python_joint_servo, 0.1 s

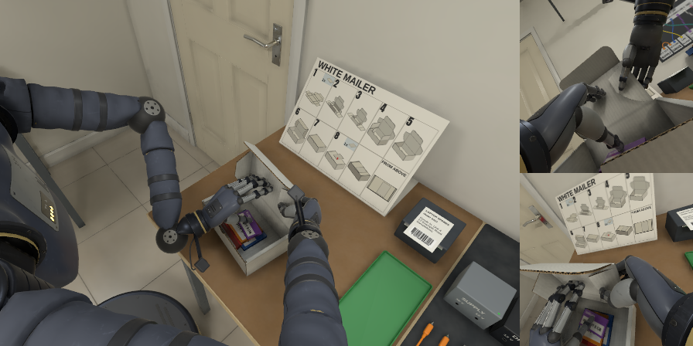R joints 98 52 -130 102 -2 4 163, 553 -125 935, -11 81 -57, 99 2 -17, 6, tips 16 40 122, 21 61 124, 4 62 124, -13 61 121, -28 62 109. L joints 66 2 -123 96 -31 -108 117, 513 -67 899, 87 -5 -49, -49 3 -87, 96, tips 15 10 124, 21 -106 124, 4 -107 125, -13 -106 122, -28 -103 103. Torso joints 704. Base. Camera 245 -478 1569, 37 55 -75, 84 -55 1
right.servo_j([1.718, 0.902, -2.271, 1.773, -0.031, 0.065, 2.851])
right.gripper.move(0.006)
right.move_thumb(0.016, 0.040, 0.122)
right.move_index(0.021, 0.061, 0.124)
right.move_middle(0.004, 0.062, 0.124)
right.move_ring(-0.013, 0.061, 0.121)
right.move_little(-0.028, 0.062, 0.109)
left.servo_j([1.145, 0.031, -2.155, 1.667, -0.537, -1.883, 2.042])
left.gripper.move(0.096)
left.move_thumb(0.015, 0.010, 0.124)
left.move_index(0.021, -0.106, 0.124)
left.move_middle(0.004, -0.107, 0.125)
left.move_ring(-0.013, -0.106, 0.122)
left.move_little(-0.028, -0.103, 0.103)
torso.move(0.704)
base.move(0.000, 0.000, 0.000)

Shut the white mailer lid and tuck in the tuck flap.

right.servo_j([1.720, 0.900, -2.272, 1.768, -0.029, 0.070, 2.853])
right.gripper.move(0.000)
right.move_thumb(0.016, 0.043, 0.121)
right.move_index(0.021, 0.058, 0.123)
right.move_middle(0.004, 0.060, 0.124)
right.move_ring(-0.012, 0.059, 0.121)
right.move_little(-0.028, 0.060, 0.109)
left.servo_j([1.138, 0.028, -2.159, 1.656, -0.535, -1.877, 2.046])
left.move_thumb(0.017, 0.025, 0.118)
left.move_index(0.021, -0.105, 0.125)
left.move_middle(0.004, -0.106, 0.125)
left.move_little(-0.028, -0.104, 0.102)
